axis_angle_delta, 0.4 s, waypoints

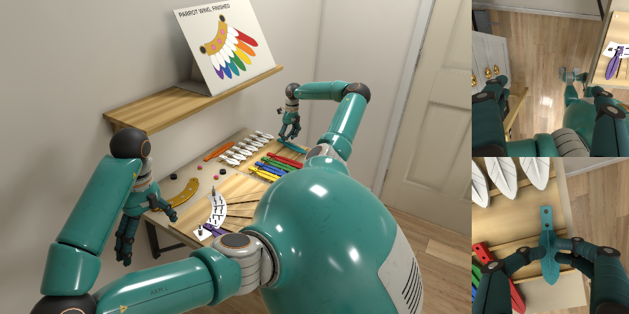R 404 -615 38, 3 0 -100, -24 -97 -1, 11, tips 0 -14 130, 12 13 131, -12 13 131. L 299 288 235, 0 0 -100, 0 -100 0, 126, tips 0 75 145, 12 -74 147, -12 -74 147. Base. Camera -172 605 774, 50 -69 -53, -82 -58 -2

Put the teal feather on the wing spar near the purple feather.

right position: -0.5 0.3 -2.6; thumb: 0.0 0.0 0.0; index: 0.0 0.0 0.0; middle: 0.0 -0.1 0.0
base: 0.0 0.0 0.0
